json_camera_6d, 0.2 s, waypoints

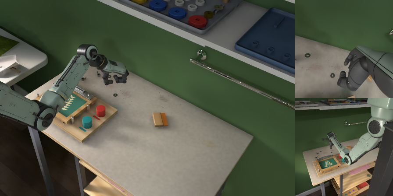R -153 -74 1603, -2 71 70, 92 -26 29, 13, tips 22 33 129, 23 79 130, 8 52 89, -13 49 79. Base. Camera 1148, 5 -72 -69
{"arm": {"position": [-0.153, -0.074, 1.603], "rotation": [-0.387, -0.652, 0.652, 0.922, -0.256, 0.290], "gripper": 0.013, "thumb": [0.022, 0.033, 0.129], "index": [0.023, 0.079, 0.130], "middle": [0.008, 0.052, 0.089], "ring": [-0.013, 0.049, 0.079]}, "base": [0.000, 0.000, 0.000]}

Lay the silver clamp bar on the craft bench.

{"arm": {"position": [-0.153, -0.073, 1.603], "rotation": [-0.387, -0.651, 0.653, 0.922, -0.256, 0.291], "gripper": 0.017, "thumb": [0.022, 0.030, 0.134], "index": [0.023, 0.083, 0.135], "middle": [0.008, 0.052, 0.094], "ring": [-0.013, 0.049, 0.079]}, "base": [0.000, 0.000, 0.000]}
